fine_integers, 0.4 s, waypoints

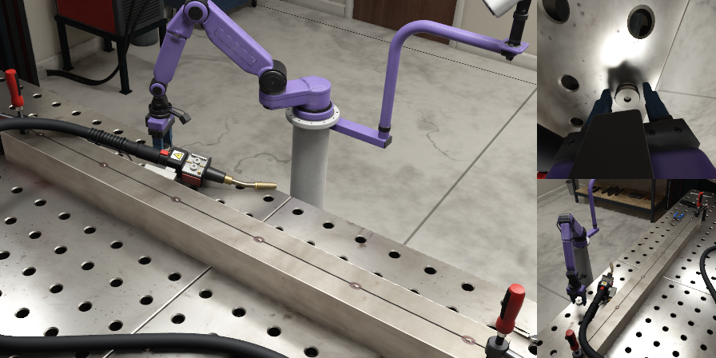R 301 -350 14, 0 0 -100, -94 -34 0, 56. Camera 1599 945 1186, -67 -46 -58, -58 82 2
30113,-34984,1395,25688,-18054,26,5638

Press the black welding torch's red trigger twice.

30106,-34990,3395,25759,-18103,43,5641
